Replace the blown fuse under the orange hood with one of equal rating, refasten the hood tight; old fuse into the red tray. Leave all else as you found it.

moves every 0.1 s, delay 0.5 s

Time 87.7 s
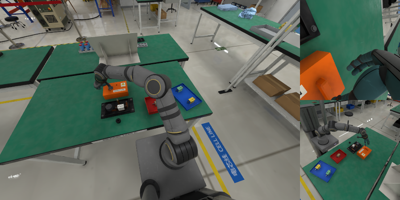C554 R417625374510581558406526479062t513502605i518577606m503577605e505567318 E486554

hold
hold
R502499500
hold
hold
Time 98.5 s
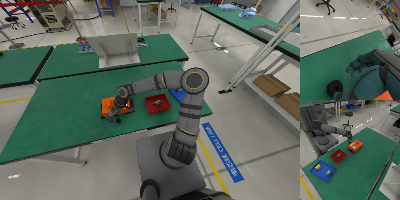C554 R447637317500600500412500452046t513511605i518569605m504569605e539560317 E486554

R500522501
R500515501
hold
hold
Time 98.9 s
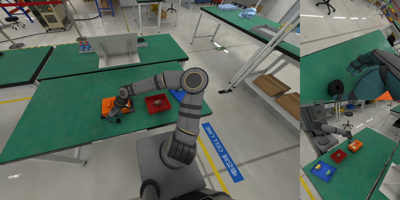C554 R447640317500600500412500452050t513508605i518571605m503570605e538561318 E486554

R501499500t500503500i500497500m500497500
Rt500505500i500495500m500495500
Rt500506500i500495500
Ri500495500m500495500
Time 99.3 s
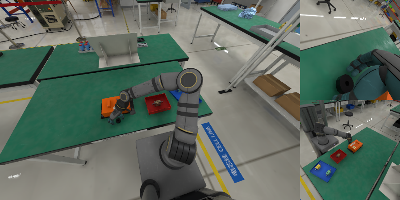C554 R446646317500600500412500452050t513508605i518571605m503570605e536563321 E486554

Rt500504500i500495500m500495500
Rt500504500i500495500m500495500
Rt500504500i500495500m500495500
Rt500504500i500495500m500495500
Rt499504500i500495500m500496500
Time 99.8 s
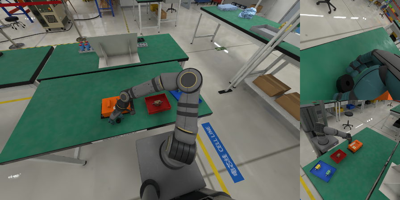C554 R446646317500600500412500452041t513513605i518566605m503566605e536563321 E486554

Rt499504500i500495500m500495500
Rt500501500i500499500m501500500
Rt501511498i500494498m500497499
Rt502521494i499488496m500494498
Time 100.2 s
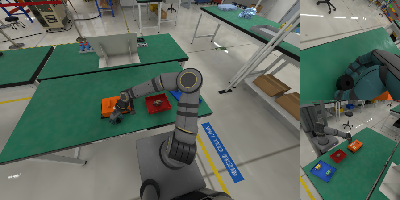C554 R446646317500600500412500452031t513517605i518560605m503560605e536563321 E486554

Rt503528490i499483494m500491496
hold
Ri499482494m501489496
R500498500t502526491
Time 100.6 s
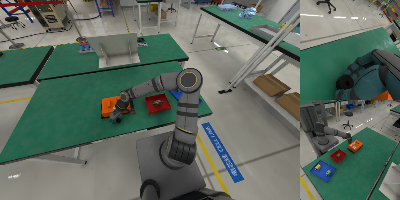C554 R446646317500600500412500452028t513518605i518557606m504558605e536563321 E486554

R500488500
R500475500
R501461501
R501452502500499500500
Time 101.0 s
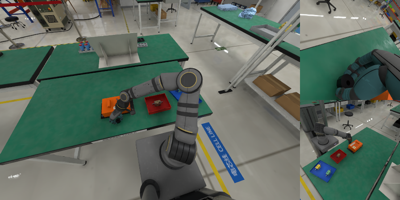C554 R446646317500600500412500452024t513521604i518557605m503558605e536563321 E486554

R500449508500497500500
R498452516500494500500
R496465530500489500500
R494479541499485500500
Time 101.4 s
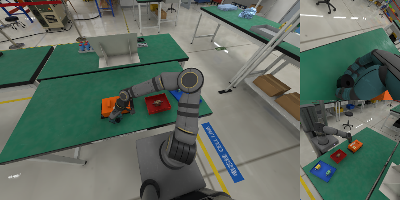C554 R446641317500600500412500452024t513520604i517556605m503557605e538560318 E486554

R493492549499482500500
R494498551500481500500
R494501550500481500500
R494502548501483500500
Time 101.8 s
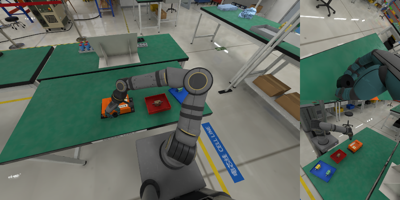C554 R446624320500600501415500448024t513520604i517556605m503557605e539558316 E486554

R495502541501486499500
R496501531501489499500
R498500518
hold
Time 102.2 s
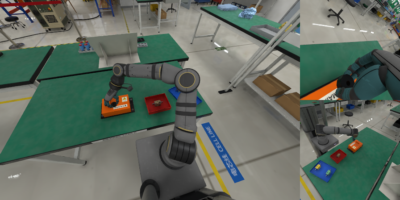C554 R444621337500600500428499431024t513520604i517556605m503557605e530569325 E486554

Rt500520494i500487496m500492498
R501499500t500519495i501488497m500493498
hold
R501500500
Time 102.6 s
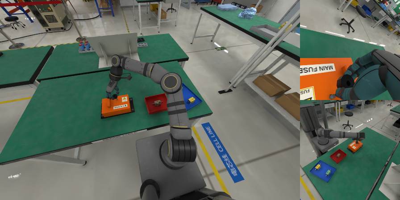C554 R442621349500600500439500421024t513520604i517556605m503557605e521576329 E486554

R501502500
R501504500500500501500t501520494m501492497
R501506500
R501506500t502521493i498487496
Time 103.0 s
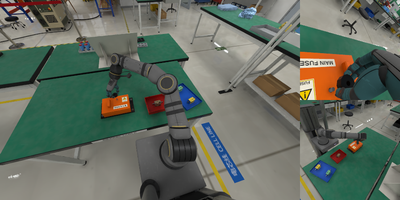C554 R442621351501600500441500419024t513520605i518556605m503558605e519577329 E486554

R501506500t502522493m500491497
R501506500t503522493
R501507500t503523493i499486495
R501507500
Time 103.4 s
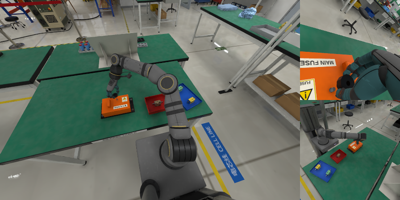C554 R442622351500600500441500419024t512520605i519556605m503558605e519577329 E486554

R501507500t502524492i500485495
R501506500m501491497
R501507500i499485495
R501507500
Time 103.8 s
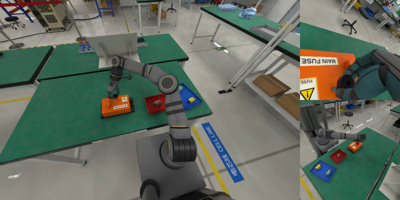C554 R442625351500600500441500419024t512520604i518556605m503558605e520578330 E486554

R500507500
R500506500t503525491m501490496
R501506500t503526491i499484494
hold
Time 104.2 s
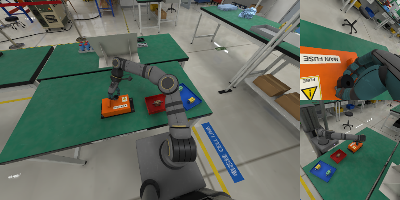C554 R442627351500600500441500419024t513520605i519555605m503557605e520579330 E486554

Rt503527490i499483494
hold
hold
R500500499500520500500
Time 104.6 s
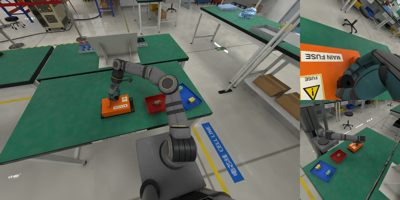C554 R442630351500600500441500419024t513520604i518556605m503557605e520580330 E486554

R500500499500541500500
R500500499500558500500e543462482
R499500499500562501500
R499500499500563501500
R499501499500562501500
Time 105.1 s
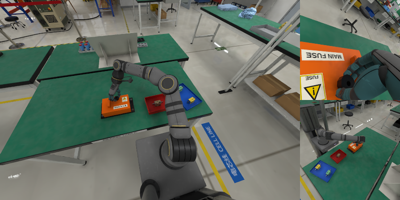C554 R442630351500600500441500420024t512520604i518555605m503558605e521579330 E486554

R499502499500562500500
R499502499500560500500
R500502500500556500500
R500501500500550501500
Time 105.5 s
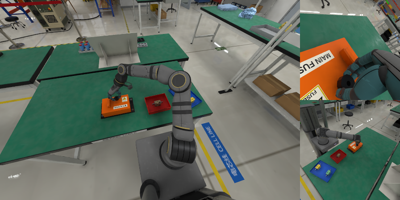C554 R441631351500600501404500472024t512520604i518555605m503557605e533564322 E486554

R500500500500548501500t507526490m501489496
R500500501500550501500
R500500501501554500500
R499500502501558500500
